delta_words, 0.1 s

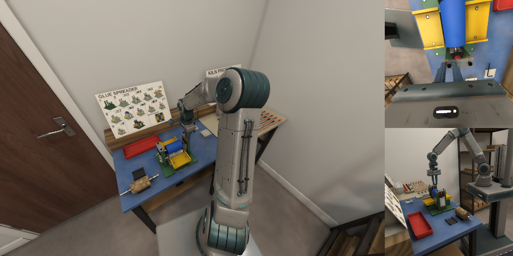R -29 551 543, 1 100 1, -48 -1 88, 15. Base. Camera 1543, 0 66 75, 100 0 0

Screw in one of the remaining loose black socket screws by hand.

R right 1 ccw 30 close 1 B500500500
